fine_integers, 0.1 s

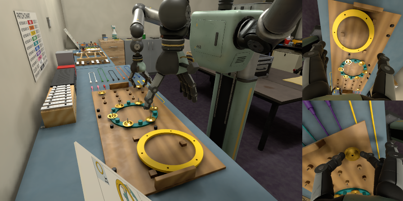R 390 -267 857, -3 1 -100, -93 38 3, 37, tips 0 -29 145, 23 85 142, 0 26 147, -23 80 144. L 510 279 1013, 0 0 -100, 100 0 0, 126, tips 0 76 145, 23 -74 147, 0 -74 147, -23 -74 147. Base. Camera 769 685 1239, -39 -81 -43, -90 44 0
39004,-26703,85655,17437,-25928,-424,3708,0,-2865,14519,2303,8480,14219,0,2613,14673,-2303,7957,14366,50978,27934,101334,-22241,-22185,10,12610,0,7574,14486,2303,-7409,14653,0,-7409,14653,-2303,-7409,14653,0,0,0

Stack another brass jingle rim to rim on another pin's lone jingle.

39004,-26725,86481,17415,-25950,-443,2250,0,-2182,14383,2303,8437,14243,0,1582,14345,-2303,7970,14354,50996,27937,101325,-22242,-22187,22,12610,0,7575,14485,2303,-7410,14652,0,-7410,14652,-2303,-7410,14652,3,1,2
